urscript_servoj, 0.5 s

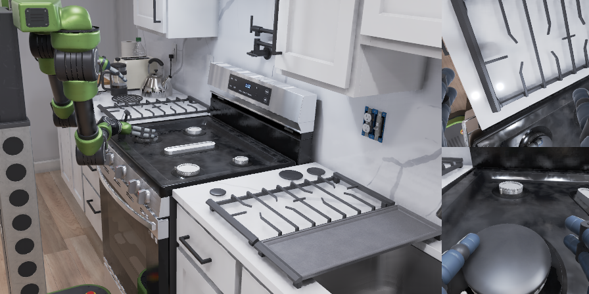R joints -66 17 76 -52 -32 149, 495 296 19, 97 -2 -25, 1 -99 13, 95, tips 0 -49 145, 12 62 146, -12 62 147. L joints 64 21 121 59 -100 124, 421 599 182, 43 15 -89, 86 -37 35, 126, tips 0 75 145, 12 -74 147, -12 -74 147. Torso joints 620. Base. Camera -272 -1754 725, 46 82 -34, 88 -48 3
servoj([-1.1541, 0.3034, 1.3264, -0.9150, -0.5587, 2.6011]) # right
rq_move(64) # right
set_thumb([0.000, -0.049, 0.145]) # right
set_index([0.012, 0.062, 0.146]) # right
set_middle([-0.012, 0.062, 0.147]) # right
servoj([1.1092, 0.3667, 2.1034, 1.0286, -1.7525, 2.1661]) # left
rq_move(0) # left
set_thumb([0.000, 0.075, 0.145]) # left
set_index([0.012, -0.074, 0.147]) # left
set_middle([-0.012, -0.074, 0.147]) # left
set_torso([0.620])
set_base([0.000, 0.000, 0.0000])

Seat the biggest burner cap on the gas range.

servoj([-1.1552, 0.3015, 1.3643, -0.8463, -0.6025, 2.5161]) # right
rq_move(57) # right
set_thumb([0.000, -0.052, 0.145]) # right
set_middle([-0.012, 0.063, 0.147]) # right
servoj([1.1099, 0.3663, 2.1074, 1.0297, -1.7541, 2.1684]) # left
set_base([0.000, 0.000, 0.0001])
